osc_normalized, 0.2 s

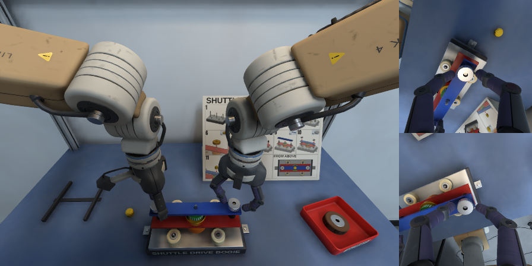R 346 -86 133, 0 0 -100, -39 -92 0, 36, tips 0 -26 146, 0 26 147. L 344 99 134, 0 0 -100, 85 52 0, 35, tips 0 26 146, 0 -26 147. Base. Camera 112 -1 507, 81 -1 -59, -1 -100 0

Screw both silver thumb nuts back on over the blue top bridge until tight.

[0.001, 0.000, -0.002, -0.003, 0.002, 0.646, 0.43, 0.000, 0.000, 0.000, 0.000, 0.000, 0.000, -0.002, 0.000, 0.000, -0.001, 0.002, 0.646, 0.44, 0.000, 0.000, 0.000, 0.000, 0.000, 0.000, 0.000, 0.000, 0.000]
